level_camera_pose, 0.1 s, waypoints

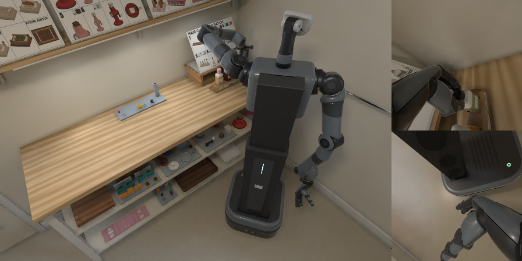R 588 1430 716, 11 47 -88, -42 82 38, 96, tips 17 -13 122, 29 106 123, 6 107 125, -18 107 121. L 300 887 1625, 0 100 0, -42 0 -91, 23, tips 17 -26 123, 25 -66 124, 6 -66 124, -14 -42 56. Base. Camera 1896, -5 70 71, 100 8 0
R647857429511547412458582538096t500500500i500500500m500500500r500500500 L575722656500600500458500409023t500500500i500500500m500500500r500500500 B500500500

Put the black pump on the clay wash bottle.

L575722656500600500459500409009t501496499i500503499m500502499
